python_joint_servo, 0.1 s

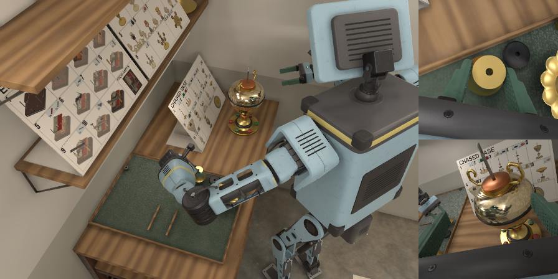R joints 33 36 -24 123 67 -49 -1, 462 -95 325, 53 81 -25, 79 -58 -20, 110. L joints 26 70 -38 88 110 -66 -87, 373 407 71, 7 -60 -80, -99 -11 0, 43. Torso joints 518. Base. Camera -439 818 1274, 58 -34 -74, -51 -86 -1
right.servo_j([0.580, 0.628, -0.418, 2.147, 1.170, -0.863, -0.013])
right.gripper.move(0.110)
left.servo_j([0.455, 1.214, -0.663, 1.531, 1.911, -1.147, -1.526])
left.gripper.move(0.043)
torso.move(0.518)
base.move(0.000, 0.000, 0.000)

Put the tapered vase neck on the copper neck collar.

left.servo_j([0.455, 1.245, -0.651, 1.583, 1.922, -1.149, -1.488])
left.gripper.move(0.033)
